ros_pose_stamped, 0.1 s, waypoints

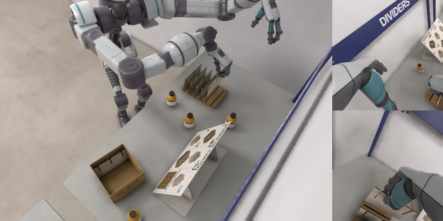R 594 406 192, 4 3 -100, 91 41 5, 0, tips 22 48 153, 33 67 154, 9 68 154. L 633 576 439, 0 0 -100, -100 0 0, 119, tips 21 14 152, 30 -130 154, 6 -130 154. Base. Camera 1318 -330 1213, -51 27 -82, 46 89 1
right_pose: {position: {x: 0.5942, y: 0.4056, z: 0.1920}, orientation: {x: 0.545, y: 0.838, z: 0.023, w: 0.010}}
right_gripper: {position: 0.0000}
right_thumb: {thumb_x: 0.0218, thumb_y: 0.0477, thumb_z: 0.1525}
right_index: {index_x: 0.0332, index_y: 0.0671, index_z: 0.1544}
right_middle: {middle_x: 0.0088, middle_y: 0.0676, middle_z: 0.1539}
left_pose: {position: {x: 0.6331, y: 0.5759, z: 0.4392}, orientation: {x: 0.707, y: -0.707, z: 0.000, w: 0.000}}
left_gripper: {position: 0.1190}
left_thumb: {thumb_x: 0.0214, thumb_y: 0.0135, thumb_z: 0.1519}
left_index: {index_x: 0.0299, index_y: -0.1296, index_z: 0.1536}
left_middle: {middle_x: 0.0058, middle_y: -0.1301, middle_z: 0.1545}
base: {forward: 0.0000, left: 0.0000, turn_left: 0.000}

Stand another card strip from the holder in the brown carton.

right_pose: {position: {x: 0.5948, y: 0.4039, z: 0.2340}, orientation: {x: 0.544, y: 0.839, z: 0.021, w: 0.008}}
right_thumb: {thumb_x: 0.0236, thumb_y: 0.0600, thumb_z: 0.1481}
right_index: {index_x: 0.0321, index_y: 0.0607, index_z: 0.1524}
right_middle: {middle_x: 0.0089, middle_y: 0.0632, middle_z: 0.1519}
left_pose: {position: {x: 0.6319, y: 0.5754, z: 0.4395}, orientation: {x: 0.707, y: -0.707, z: 0.000, w: 0.000}}
base: {forward: 0.0002, left: -0.0003, turn_left: 0.000}
